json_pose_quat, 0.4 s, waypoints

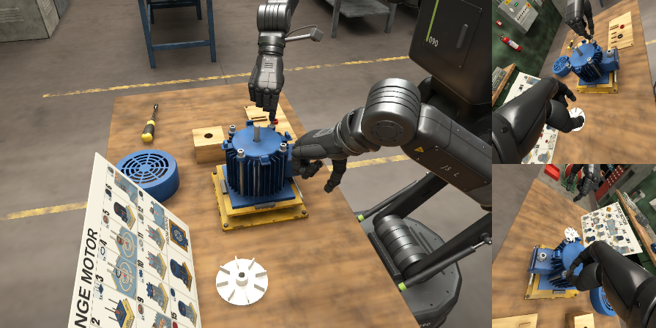R 507 7 219, 0 1 -100, 37 93 1, 1, tips 16 35 124, 16 58 126, 7 45 62, -10 43 56, -22 42 51. L 495 283 243, 0 0 -100, -57 82 0, 22, tips 15 -21 124, 15 -72 125, 6 -44 74, -10 -40 66, -21 -39 59. Base. Camera 720 756 702, -15 -76 -64, -98 20 -1
{"right": {"position": [0.507, 0.007, 0.219], "rotation": [0.002, 0.191, 0.982, 0.004], "gripper": 0.001, "thumb": [0.016, 0.035, 0.124], "index": [0.016, 0.058, 0.126], "middle": [0.007, 0.045, 0.062], "ring": [-0.010, 0.043, 0.056], "little": [-0.022, 0.042, 0.051]}, "left": {"position": [0.495, 0.283, 0.243], "rotation": [0.002, -0.298, 0.954, -0.001], "gripper": 0.022, "thumb": [0.015, -0.021, 0.124], "index": [0.015, -0.072, 0.125], "middle": [0.006, -0.044, 0.074], "ring": [-0.010, -0.040, 0.066], "little": [-0.021, -0.039, 0.059]}, "base": [0.000, 0.000, 0.000]}

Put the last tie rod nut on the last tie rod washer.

{"right": {"position": [0.507, 0.009, 0.211], "gripper": 0.000, "thumb": [0.017, 0.046, 0.121], "index": [0.017, 0.047, 0.121], "ring": [-0.010, 0.042, 0.056], "little": [-0.022, 0.041, 0.051]}, "left": {"index": [0.015, -0.073, 0.125], "middle": [0.006, -0.044, 0.075]}}
